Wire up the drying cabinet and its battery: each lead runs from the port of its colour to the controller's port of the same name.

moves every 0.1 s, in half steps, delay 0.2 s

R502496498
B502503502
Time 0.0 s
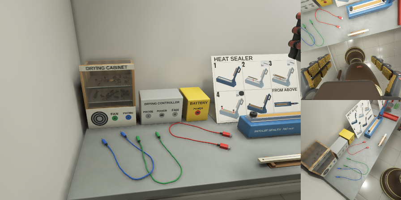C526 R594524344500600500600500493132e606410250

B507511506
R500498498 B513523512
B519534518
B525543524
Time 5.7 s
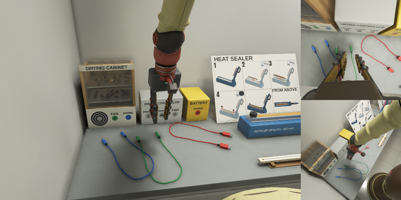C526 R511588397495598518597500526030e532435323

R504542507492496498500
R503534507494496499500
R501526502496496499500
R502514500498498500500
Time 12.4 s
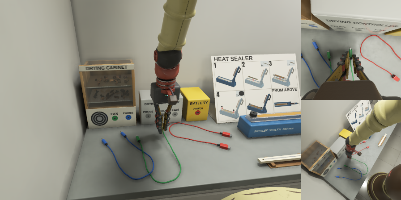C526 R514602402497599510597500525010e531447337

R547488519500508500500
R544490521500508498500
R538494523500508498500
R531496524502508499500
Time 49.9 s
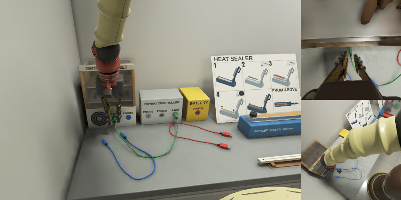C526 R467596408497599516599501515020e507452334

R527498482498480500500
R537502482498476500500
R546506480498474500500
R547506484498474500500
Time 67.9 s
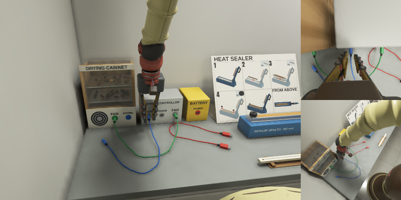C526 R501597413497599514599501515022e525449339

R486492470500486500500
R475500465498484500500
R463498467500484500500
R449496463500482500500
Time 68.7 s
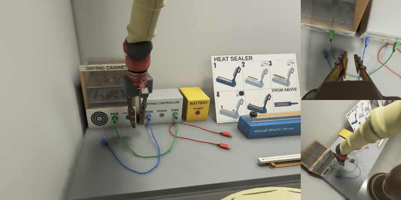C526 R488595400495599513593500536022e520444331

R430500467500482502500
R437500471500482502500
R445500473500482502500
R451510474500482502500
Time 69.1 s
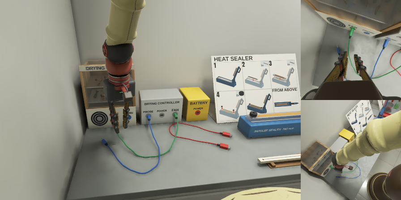C526 R473595394493599512588500548022e513445328

R456522477500484500500
R470532487500488500500
R485530494500492502500
R497530497
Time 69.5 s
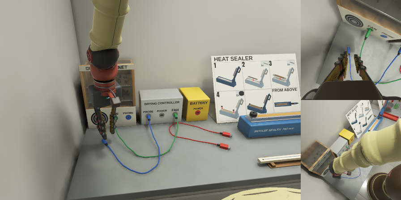C526 R463599389492599511582500558022e507447327

R500524498
R503514497
hold
hold
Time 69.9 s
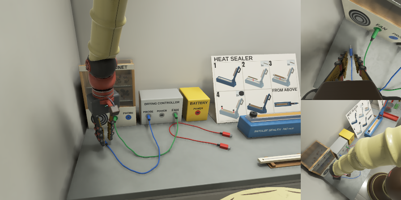C526 R462606389491599510580501560022e504452330

hold
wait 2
R502498499
R502500500
R502502500
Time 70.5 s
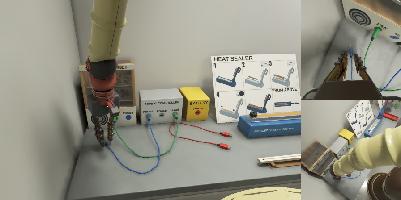C526 R462606389491599511580501560022e504452330

R502502500
R502504499
R504504499
R504504499
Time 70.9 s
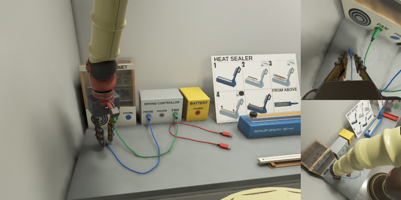C526 R462607389491599511580501560022e504453330

R502504499
R500506498
R502504499
R502504499
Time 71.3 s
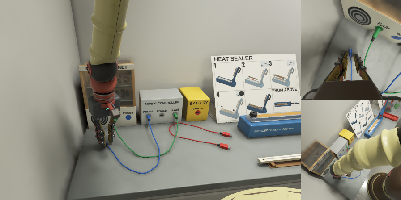C526 R462608389491599511580501560022e503454331

R502502499
R503502497
R502500499
R502502499
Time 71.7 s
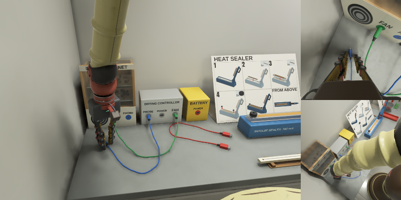C526 R462610389491599511580501560022e503455332

R502496499
hold
hold
hold
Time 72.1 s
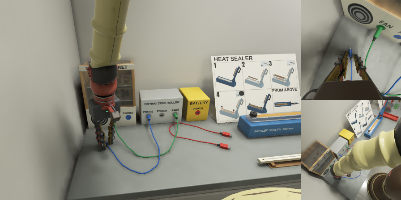C526 R462610389491599511580501560022e503455332

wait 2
R503496497500500500478
hold
R503496495
hold
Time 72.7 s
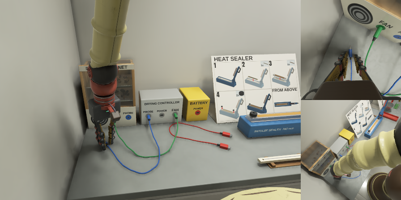C526 R462610389491599511580501560022e503455332

hold
hold
hold
hold
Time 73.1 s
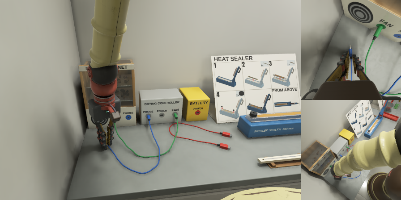C526 R462610389491599511580501560011e503455331

hold
hold
hold
hold
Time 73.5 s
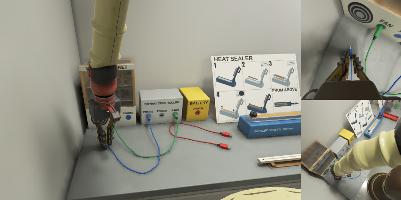C526 R462610389491599511580501560010e503455331

hold
R502486499500502500500
R502474499
R502464500502504500500
R504462499500506500500
R504462501500508500500
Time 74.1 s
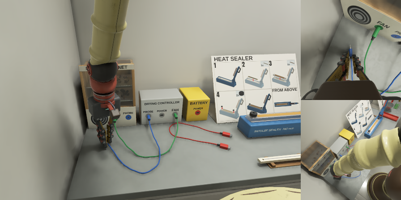C526 R462607389491599511581501559010e503454331

R507464504500510500500
R515472506500514500500
R524474510500520500500
R536478513500524500500
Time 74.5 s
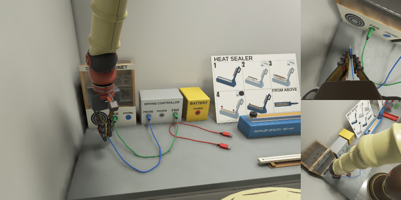C526 R464600390492599512585501552010e506448328

R545482519502526500500
R548490522502524500500
R546496523502524500500
R544502525502522499500
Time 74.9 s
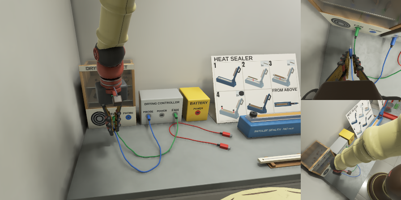C526 R470597393493599513592501539010e509446328

R541506526502522499500
R535506527502520500500
R526504529502518500500
R515502530502514500500
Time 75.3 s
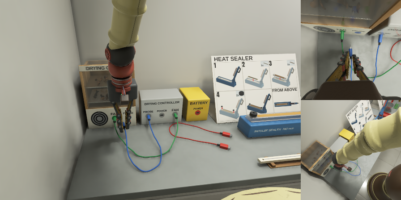C526 R479598398496599515597500524010e513447330

R508504529500510500500
R502504525500506500500
R501500523502504500500
hold
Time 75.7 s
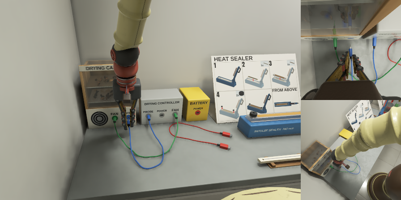C526 R481600404497599515599501515010e514450334

hold
hold
R502496499
hold
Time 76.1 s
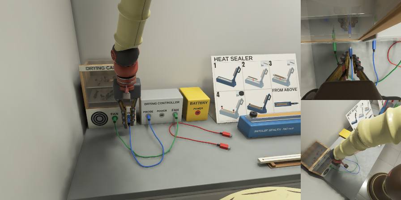C526 R481600407497599516599501514010e514451335

hold
R502498500
hold
R500496500
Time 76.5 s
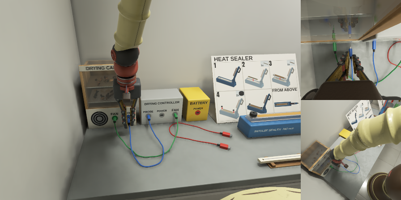C526 R481600407497599516599501514010e514451335

R500496502
R501498502
R501498502
R501498502
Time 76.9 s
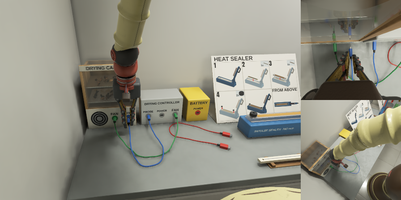C526 R481600408497599516599501514010e513452336

R501496502
R503498503
R503496505
R501496504
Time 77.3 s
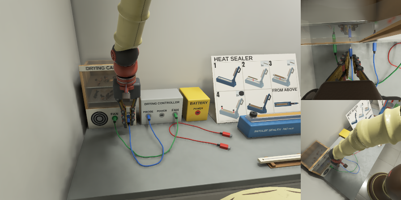C526 R481600408497599516599501514010e513452336

R501496504
R501496502
R501496502
R501496504
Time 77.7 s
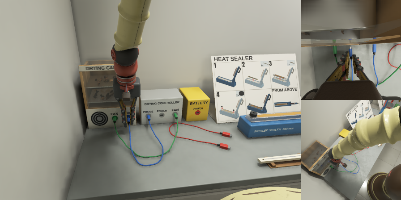C526 R481601410497599516599501514010e513452337

R501496506500500500500
R501496506
R501496506
R503496497
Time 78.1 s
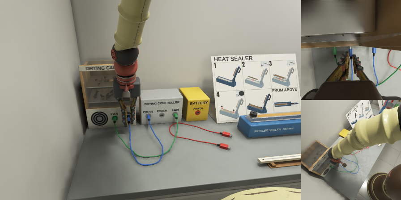C526 R480600410497599516599500513010e513453337

hold
hold
hold
hold
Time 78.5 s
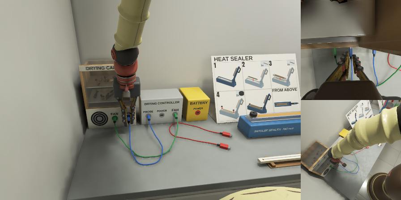C526 R480601411497599516599501513010e513453337

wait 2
R503498497
hold
R502498499
hold
R502498500
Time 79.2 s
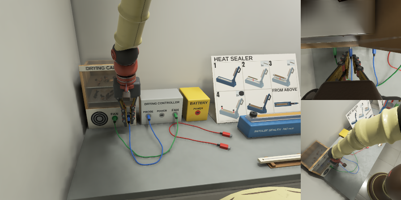C526 R480601411497599516599501513010e513453337

R501498502
hold
R501498504
R501498506
R501498506
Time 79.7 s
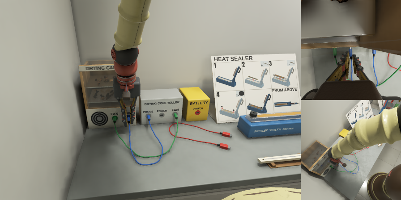C526 R480601411497599516599501513010e513453338

R501498506
R500498508
hold
R500496510
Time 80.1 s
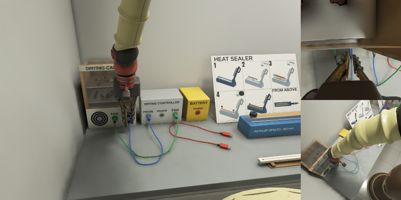C526 R480601411497599516599500513010e513454338

R500496510
R499496512
hold
R499496512
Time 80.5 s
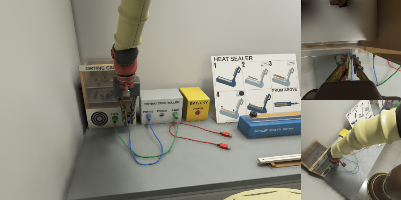C526 R480601412498599515599500513010e513454339

R499496514
hold
hold
R502496499502500500500
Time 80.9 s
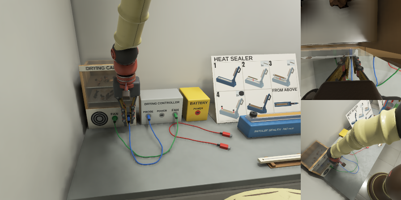C526 R480601412498599515599500514010e513455339

hold
hold
hold
R502496500
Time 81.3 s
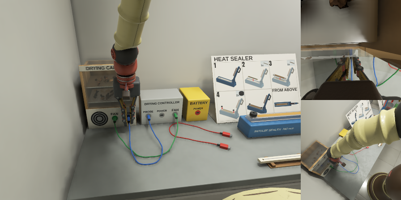C526 R480601412498599515599500514010e513454338

hold
R502494500502502500500
hold
hold
R502492500504500501500
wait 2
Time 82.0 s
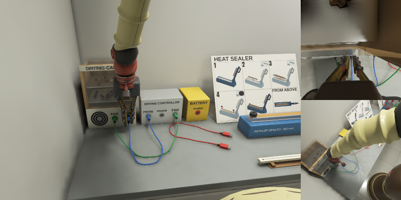C526 R480601412498599515599500513010e513454338

R502492500
hold
R501492502
hold
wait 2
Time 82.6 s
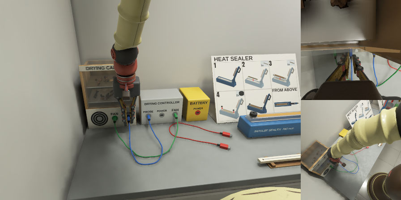C526 R480600412498599516599500513010e513453338

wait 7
R501494504
hold
R503494507
hold
R502494509
hold
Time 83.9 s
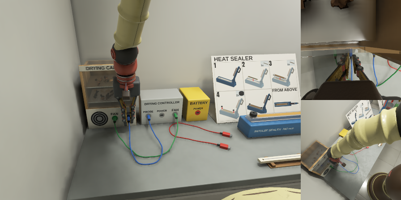C526 R480600412498599516599500513010e513454338

R502492511
hold
R499492512504502501500
hold
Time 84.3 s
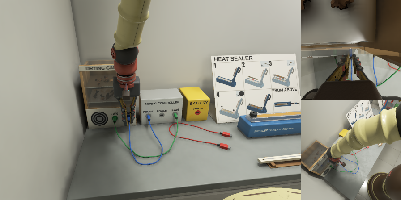C526 R480600412497599515599500514010e513454338

R500492508
R502492509
hold
hold
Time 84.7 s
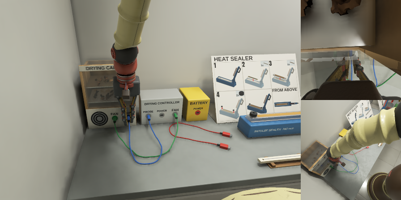C526 R480600413498599515599500513010e513454339

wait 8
R503492507
hold
R501492504
R501492502
hold
R502492500
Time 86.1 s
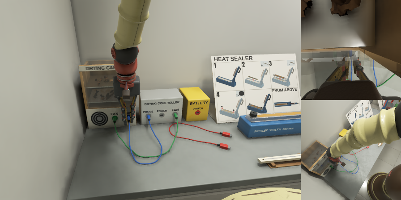C526 R480600413497599515599501513010e513454339

hold
R502492499
hold
R503492497
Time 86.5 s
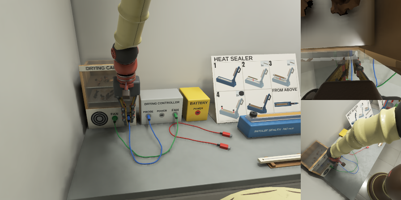C526 R480600413497599516599501513010e513454338

hold
hold
hold
hold
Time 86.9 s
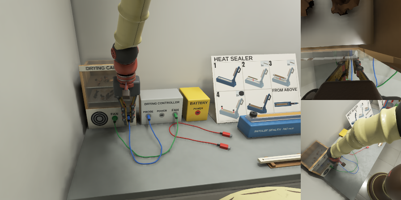C526 R480600413497599517599501513010e513453338

hold
hold
hold
hold
hold
hold
R503496495
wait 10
R502496499
hold
hold
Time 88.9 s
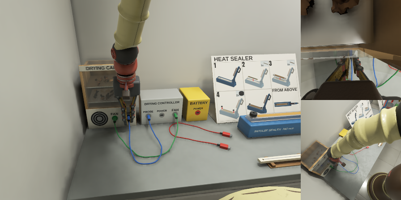C526 R480600413497598517599501513010e513453338

hold
R502496499500500500514
hold
hold
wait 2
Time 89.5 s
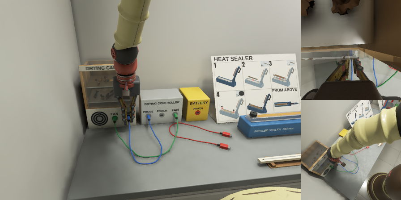C526 R480600413497599517599500513010e513453338

hold
hold
hold
hold
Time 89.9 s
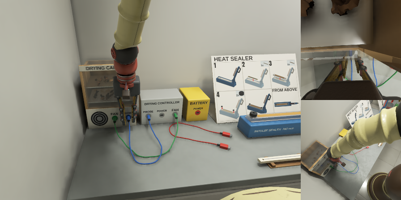C526 R480600413497599517599500513024e513453338

hold
R501486486500500500504
R502474476498502500500
R505464470
R507464471498502500500
R512470474498506501500
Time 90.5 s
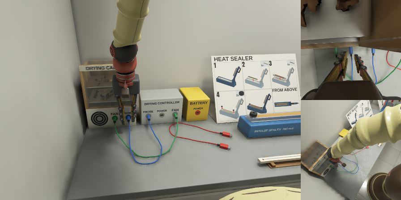C526 R480597410498599516599500512027e514451336

R518478475498512501500
R529482474498518500500
R539482472498522500500
R552480473498526500500
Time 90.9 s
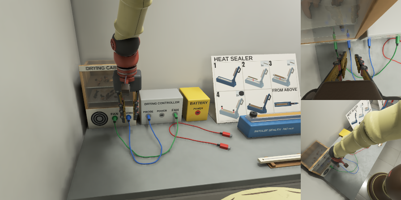C526 R483592405498599515600501506028e516446332

R562482473496528501500
R570486475496528501500
R572488480496530499500
R568492483498530500500
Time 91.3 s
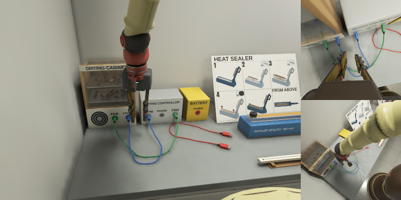C526 R493589399500599514599501488028e520441328

R562496488498532500500
R558498489498532500500
R555498492498534500500
R554498496498534500500
